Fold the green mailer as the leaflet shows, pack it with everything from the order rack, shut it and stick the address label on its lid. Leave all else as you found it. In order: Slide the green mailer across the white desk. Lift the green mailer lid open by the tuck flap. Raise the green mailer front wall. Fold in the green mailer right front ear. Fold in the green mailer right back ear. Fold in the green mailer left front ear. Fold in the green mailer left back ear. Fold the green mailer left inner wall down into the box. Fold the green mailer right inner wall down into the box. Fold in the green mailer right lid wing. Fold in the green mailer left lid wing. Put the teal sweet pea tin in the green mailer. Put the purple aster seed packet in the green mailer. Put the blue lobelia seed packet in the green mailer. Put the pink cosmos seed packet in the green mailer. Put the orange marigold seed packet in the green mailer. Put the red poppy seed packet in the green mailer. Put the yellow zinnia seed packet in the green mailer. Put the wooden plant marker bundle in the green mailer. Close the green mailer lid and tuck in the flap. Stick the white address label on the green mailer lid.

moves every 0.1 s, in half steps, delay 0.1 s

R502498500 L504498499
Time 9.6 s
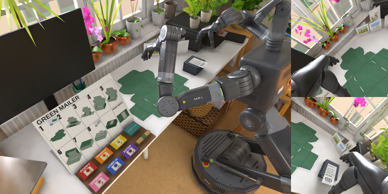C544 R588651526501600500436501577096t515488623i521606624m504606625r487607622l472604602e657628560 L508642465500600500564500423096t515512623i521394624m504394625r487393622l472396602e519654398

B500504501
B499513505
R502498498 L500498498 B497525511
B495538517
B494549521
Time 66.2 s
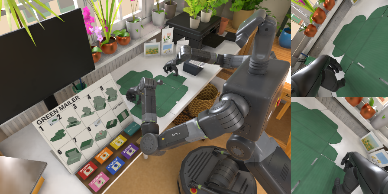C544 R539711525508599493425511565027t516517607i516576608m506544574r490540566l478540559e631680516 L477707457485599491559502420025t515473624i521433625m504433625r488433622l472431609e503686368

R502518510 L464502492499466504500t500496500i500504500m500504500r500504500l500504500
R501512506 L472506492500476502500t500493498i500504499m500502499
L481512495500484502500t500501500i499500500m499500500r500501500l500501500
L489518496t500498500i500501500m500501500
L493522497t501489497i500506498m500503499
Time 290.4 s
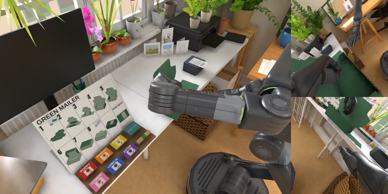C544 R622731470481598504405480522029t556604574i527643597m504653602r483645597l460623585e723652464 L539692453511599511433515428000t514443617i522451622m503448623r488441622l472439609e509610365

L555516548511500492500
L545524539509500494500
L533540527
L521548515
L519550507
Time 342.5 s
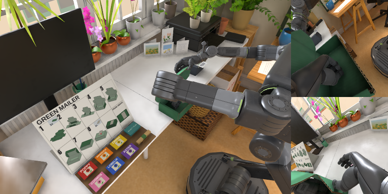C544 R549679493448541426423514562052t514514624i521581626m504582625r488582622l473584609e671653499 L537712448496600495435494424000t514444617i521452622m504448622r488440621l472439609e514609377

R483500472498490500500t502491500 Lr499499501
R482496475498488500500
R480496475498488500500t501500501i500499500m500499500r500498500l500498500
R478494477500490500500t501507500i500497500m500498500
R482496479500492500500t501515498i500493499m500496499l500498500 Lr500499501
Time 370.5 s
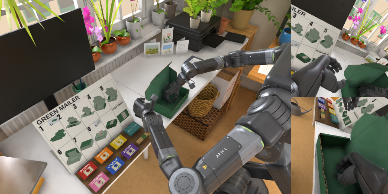C544 R534711460509600502402509481008t515535625i521558625m504559625r487559621l472561609e628656489 L496675423537545581592494461031t515476624i521430625m504430625r487430622l472427609e524640302

R506518501
R504518501i501511503
Rm499502501
hold
Rm499501501
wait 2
Rm500501501 L498500502
hold
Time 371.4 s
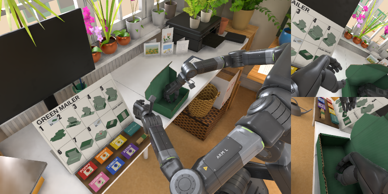C544 R534710460509600501402509481008t515535624i521558626m504559626r487559621l472561609e628656489 L495676422538544581592490463031t515476624i521430625m504430625r487430622l472427609e525640301

Rm500500501 L498500502
Ri501513503
hold
Rm499500500
Ri501513502m499500500 L499500506t500503500i500497500m500497500r500497500l500498500
Rm500500499 L490500528500502498500l500497500
Ri501513502m501500500 L479502554500504498500t500502500l500498500
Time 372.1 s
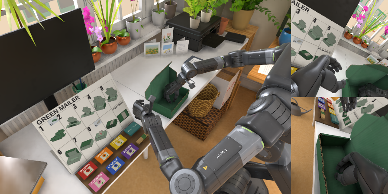C544 R534711460509600502402509481008t515535624i521558625m503559625r487559621l472561609e628656489 L495677424538544581592490462035t515478624i521428625m504428625r487427622l472426609e525641303

L475504569t500503500i500497500m500497500r500497500l500497500
L482506566500504500500t500500501i500501500m499500500r500501500l501500500
L501504555t500499500i500501500m500501500r500501500l500501500
L518502548t500496500i500502500m500503500r500503500l500503500
L530498544t500495499i500501500m500501500r500503500l500503500
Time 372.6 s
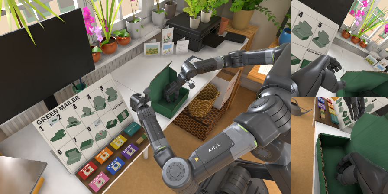C544 R534711461509600501402509481008t515535624i521558625m504558625r487559621l472561609e628656489 L492678437541543580591489460036t515479625i521428625m504428625r487427622l472425609e521646314

L532498543t501488497i500505499m500502499
L519496529t500498500i500501500m500501500
L509498515t500493498i500504499m500503499
Lt499506501i500499500m500501500
Ri500513504 Lt500502501i500501501m500502501r500503500l500503500
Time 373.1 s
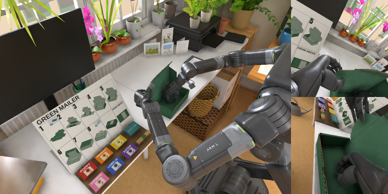C544 R534711461509600501402509481008t515535624i521558625m504558625r487559621l472561609e628656489 L496677443541544580591489460024t515470623i521432625m504431625r487430622l473427609e522652320

Lt500500502i500502501m500504501r500505500l500505500
Rm499501500 Li500504500r500505500l500505500
Lt500495500i500506500m500506500r500505500l500505500
Ri501514502 Lt500497499i500502500m500501500l500504500
Lt501486496i500507498m500504498
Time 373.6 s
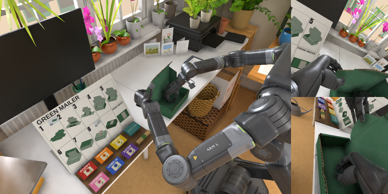C544 R534710460509600501402509481008t515535624i521558626m503559625r487559621l472561609e628656489 L497677443541544580591489460019t515470625i521436625m504436626r487436622l472434609e522652320

R506518501m501499500 Lt500496500i500504500m500505500r500504500l500504500
R506516501 Li500503500r500505500l500505500
Ri501514503 Lt499502502i500502501m500504501r500505500l500505500
Lt500498501i500504501m500505500r500506500l500505500
Lt500496500i500504500m500506500r500506500l500505500
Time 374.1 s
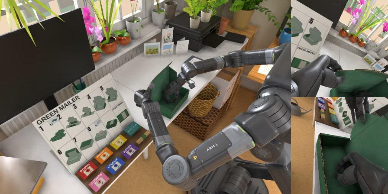C544 R534710460509600501402509481008t515535624i521559625m504558625r487559621l472561609e628656489 L496677443541544580591489460007t515464625i521442626m504443626r487443622l472442609e522652320

Lt500494500i500506500m500506500r500504500l500505500
Lt500493498i500504499m500501499l500505500
Lt502481492i499509496m500503497r501505498
L502500502500498500500t503471485i499514493m501507495r501506497
L502500502498492498500t504468483i499515492m501509495r501507497
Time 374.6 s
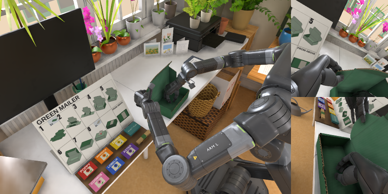C544 R534710461509600501402509481008t515535624i521559625m504558625r487559621l472561609e628656489 L497677443540544580591489460000t515460624i521447625m504446625r487446622l472448609e522653320

L504498499495486497500t504470484i499516492m501509495l501501500
L504498499493480497500
L504498499495478497500t503470485m500509496
L504498499495478497500
L504498499493478497500
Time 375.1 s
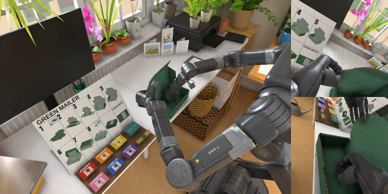C544 R534710461509600501402509481008t515535624i521559626m504558625r487559621l472561609e628656489 L497677443529546584596486474000t515459624i521447624m504446625r487446622l473449609e527660321

Ri501513503 L504498499493478497500
L504498499493478497500
Ri501512502 L504498499493478497500
L504498499493478497500
L506498499493478497500
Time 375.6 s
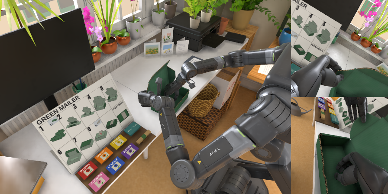C544 R534710461509600501402509481008t515535624i521560625m504558625r487559621l472561609e628656489 L498677443515550585598484492000t515459624i521448624m504446625r487445622l473449609e531666325

Ri500511503 L508500499493478497500
L512498500491472497500t504470485i499515493r502508496
R504518501 L514498502490464500500
R504518501i500511502 L517498503490458500500e522534561
Ri501511502 L517496505490458500500
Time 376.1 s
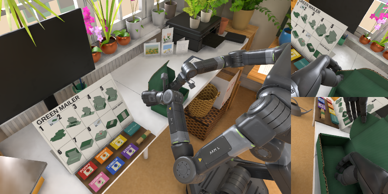C544 R534710460509600501402509481008t515535624i521559626m504558625r487559621l472561609e628656489 L500677443495555583597484517000t515459624i520448624m504446625r488445622l473449609e535673334

L517496507490460500500
Ri501510503 L518496509488462500500
L518496509490464502500
L518496509492468503500
L518498511492470503500
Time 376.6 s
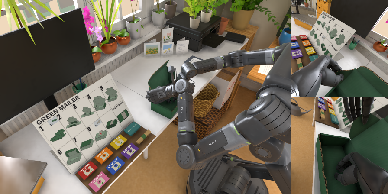C544 R534710460509600501402509481008t515535624i521558626m504558625r487559621l472561609e628656489 L502676443472561574589487544000t515459624i520448624m504446625r488445622l473449609e539677347

L518498513494474503500
L517498515494478503500e512498551
L515498516496482503500
Ri500511502 L512498514496488501500
R506518501 L512498514498494500500t504471485r500505497
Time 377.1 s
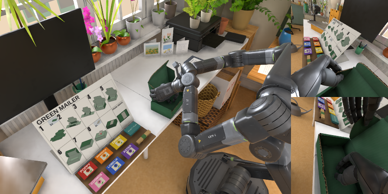C544 R534710460509600501402509481008t515535624i521558626m504558625r487559621l472561609e628656489 L505676445456563564578492562000t515459624i520447625m504447625r488447621l473449609e544678361

L513498516
L511498518
L509498519r501502499
L507498517t502477490i500513495m500507497
Ri501512503 L503498508502508498500t501492497i500505498m500502499r500501500
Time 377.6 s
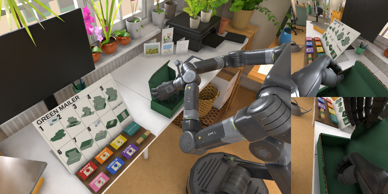C544 R534711461509600501402509481007t515535624i520558625m504558625r487559621l472561609e628656489 L507676448454563563577493563000t516459624i520446625m504447625r488448620l473449609e545678364

L497498494504514497500t500501500i499500500m500499500r499499500
Ri502512503 L491500483506522497500t500501500i499499500r499498500l500498500
L487500480508526499500t500499500i500501500r500499500l500499500
L481502481508528497500t500499500i500500499l500499500e474496429
L479502481508530497500t500501499i500498499m500498499r500498500l500498500
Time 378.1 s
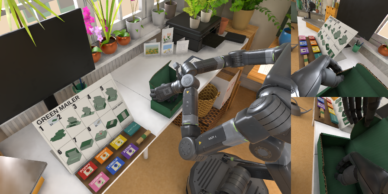C544 R534711461509600501402509481008t515535624i521558625m504558625r487559621l472561609e628656489 L505676446466561572586489550002t516462624i520445625m504445625r487446621l473448609e542679354

L485498470505530495500t500508499i500491500m500491500r500491500l500489500
L493496457505532495500t500503499i500497500m500497500r500495500l500493500
L498498450508536497500t500507500i501494501m500494501r500492500l500491500
L498506452510538498500m500497500r500496501l500493500
L487508460510542496500t500509501i501490501m500491500r500491501l500491500e477454384
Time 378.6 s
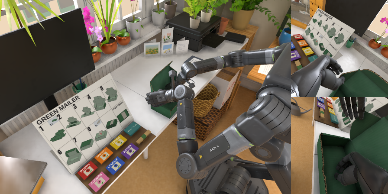C544 R534711461509600502402509481008t515535624i521558625m504558625r487559621l472561609e628656489 L504676437489557581596485524017t515469624i521437625m504437625r487436621l473436609e538675331

L473506470509542494500t500502501i500497500m500497500r500498501l500496500
L458504481509542494500t500506500i500493500m500494500r500494500l500493500
Ri501512503 L456508491509542494500t500501500i500498500m500498500r500498500l500497500
L456506503507540495500t500507500i500493500m500493500r500493500l500493500
L457506511507540495500t500510500i500490500m500490500r500490500l500490500
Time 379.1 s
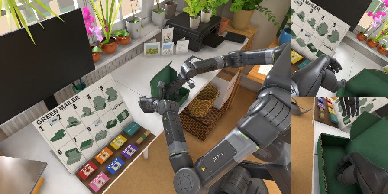C544 R534710461509600502402509481007t515535624i521558625m504558625r487559621l472561609e628656489 L497678433520551584597480489032t515476624i521429626m504430625r487429622l473427609e530661314

L462506516507542495500i500492500
L469506519507542495500
L474504525507540495500
Ri502513503 L480504528507540495500t500501500
L489504530507540495500
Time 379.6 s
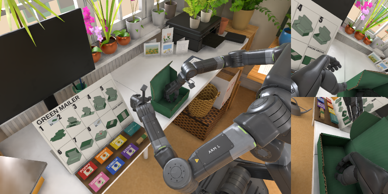C544 R534710461509600502402509481007t515535624i521558625m504558625r487559621l472561609e628656489 L491679437549544575587477456049t515485624i521421626m504421625r487420622l473418609e521651319

L499502529507538495500
L503500520506526497500e495514541
Ri502514503
hold
L502498500500500500500
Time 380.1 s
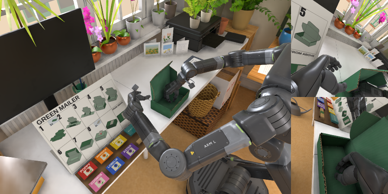C544 R534710461509600502402509481007t515535624i521558625m504558625r487559621l472561609e628656489 L491680441563540566577477441050t515486624i521421626m504421625r487420622l473418609e520653327

L502498500
Ri501514502
L507498503503502506500t500502500i500498500m500498500r500498500l500498500
Ri501514503 L512494510511508514500
Ri501514503 L519494519513512516500
L525496528510512511500
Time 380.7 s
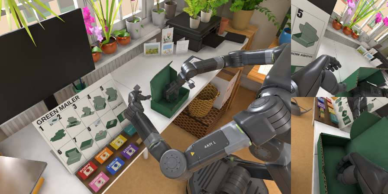C544 R534711461509600502402509481008t515535624i521558625m504558625r487559621l472561609e628656489 L493679442563541566576484437053t515487624i521420626m504419625r487419622l472417609e521654327

Rm499501500 L528498534505510503500
L524498535500510498500
Ri502514504 L521498531497510496500
Rm500501501 L521498529497510494500
L523498527499510494500t500497500i500501500m500501500r500503500l500503500
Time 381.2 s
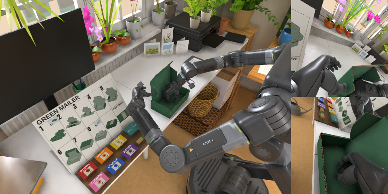C544 R534711461509600502402509481008t515535624i521558625m503559625r487559621l472561609e628656489 L499679449569540560570485430054t514488624i521419626m504419625r487418622l472416609e521657335

L522498525499510494500t501487499i500506500m500503500
L522498521497508494500t503475496i500512498m500506499r500506500l500505500
L519498517t504462489i499520496m500511498r500505500l500505500
Ri501515503m501500500 L519498515497500496500t504467489i499518496m500512498r500507500l500507500
L520498513t503477491i500514497m500510498r500507500l500507500
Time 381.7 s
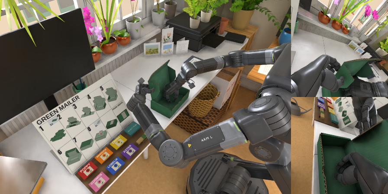C544 R534710461509600502402509481008t515535624i521558625m504559626r487559621l472561609e628656489 L503679453573538556565482427016t516462620i521433623m504428624r487425622l472423609e521657339

L520498513t502487496i500513497m500507499
L521498515t502492498i500510498m500505500r500508500l500507500
R507516495 L518498513500502500500t501498500i500506499m500503500l500507500
Ri502515503 L516498510t502501501i500503500m500501500r500505500
Rm499500500 Lt502504502i500501501m500500501r501503499
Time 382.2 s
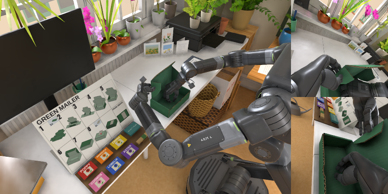C544 R534710461509600502402509481008t515535624i521558625m505559625r487559621l472561609e628656489 L505678455573538556566481427009t514460620i521438624m504435624r487434622l472434609e521657340

Lt502506503i500499501m500499501
R507516495 Lt503507503i500498501m500498501r500501499
Ri502515503 Li500498500r499500500
Lt501504500i500498500r500501500
Lt501503500i500498500
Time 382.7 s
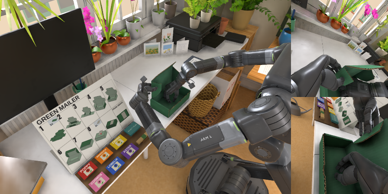C544 R534710461509600502402509481008t515535624i521559626m504559625r487559621l472561609e628656489 L506678456574538556565481427020t514469624i521435625m504433625r487434622l472435609e521658340

R508514497 L507500503500502502500m500499500r501501500
R508510497 L505502505505510505500t501504501i500497501m500497501r500498500l500496500
R508508497 L501502506508512509500t501506501i500495500m500496500r500495500l500492500
R506508497i501513502 L492502501505510507500t501512501i500489500m500490500r500491500l500487500
Ri501511502 L482500491t501505500i500496500m500497500r500496500l500494500
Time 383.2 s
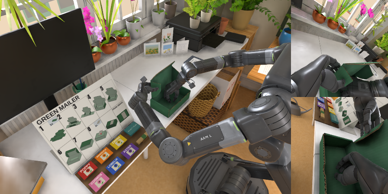C544 R534710461509600502402510481009t515535624i521561626m504559625r487559621l472561609e628656489 L506679456575539553562486423031t515476624i521430625m504430625r487430622l472429609e521658342

L475498484t501508500i500494500m500494500r500493500l500493500
R505500495i501510502 L474498478500498500500t500510500i500493500m500493500r500491500l501493500
R511482490i501509502 L475498470500494500500l501493500e496490474
R516460487t500499500i501507501 L477498457498490500500t500504500l500496500
R520440485i500498499 L476496443498488502500t500499500
